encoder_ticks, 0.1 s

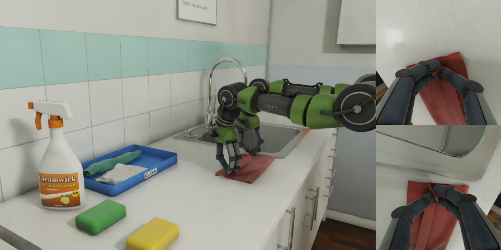R joints -9 42 53 5 -71 168, 703 -118 23, -26 -10 -96, -90 -34 28, 0, tips 0 -11 145, 12 1 146, -12 2 146. L joints -11 42 52 6 -70 166, 703 97 23, -24 11 -96, 88 -40 -27, 0, tips 0 7 144, 12 -6 146, -12 -6 146. Torso joints 694. Base. Camera 331 908 381, 53 -81 -24, -84 -55 1
1942,2521,2650,2104,1242,3958,0,0,-11,145,12,1,146,-12,2,146,1922,2525,2643,2119,1249,3932,0,0,7,144,12,-6,146,-12,-6,146,694,0,0,2048

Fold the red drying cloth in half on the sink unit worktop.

1945,2500,2684,2117,1263,3953,0,0,-4,142,12,-3,144,-12,-1,144,1924,2502,2681,2125,1268,3928,0,0,7,144,12,-6,145,-12,-4,146,694,0,0,2048
